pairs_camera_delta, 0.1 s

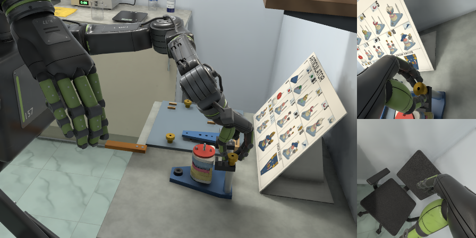R -146 -4 524, -7 87 49, 73 38 -57, 96, tips 15 -12 123, 21 106 124, 4 106 125, -13 107 122, -28 104 102. L 132 88 915, -6 87 49, -93 13 -35, 21, tips 15 -28 124, 24 -64 125, 6 -63 125, -10 -41 58, -21 -40 52. Base. Camera 645, 7 -87 -49

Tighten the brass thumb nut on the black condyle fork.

R: position x=+0 y=+0 z=+0 rotation rx=-0.1 ry=+0.0 rz=+0.0 | L: position x=+1 y=+2 z=+1 rotation rx=-1.6 ry=+21.9 rz=+12.3 grip=-15 thumb thumb_x=+2 thumb_y=-14 thumb_z=-4 index index_x=-1 index_y=+6 index_z=-2 middle middle_x=+0 middle_y=+6 middle_z=-2 ring ring_x=+0 ring_y=+0 ring_z=+0 little little_x=+0 little_y=-1 little_z=-1 | base forward=+0 left=+0 turn_left=+0.0
